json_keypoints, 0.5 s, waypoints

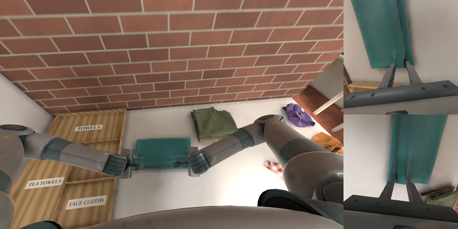R 369 -139 838, 35 -4 -94, 93 -10 35, 38. L 397 178 836, 35 -4 -93, -93 10 -36, 38. Base. Head -7 51. Camera 131 -8 1569, 63 -7 -78, -11 -99 0
{"right": {"points": [327.0, -134.4, 950.6, 341.9, -136.1, 828.0, 396.3, -142.1, 848.6]}, "left": {"points": [354.3, 183.3, 947.8, 369.6, 181.0, 825.3, 423.6, 175.2, 846.0]}, "base": [0.0, 0.0, 0.000], "head": [-0.114, 0.884]}

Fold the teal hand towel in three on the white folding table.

{"right": {"points": [361.8, -135.8, 1010.3, 345.7, -134.3, 887.9, 403.5, -140.6, 894.1]}, "left": {"points": [387.3, 180.4, 1009.9, 371.5, 182.2, 887.4, 429.0, 175.8, 893.8]}}
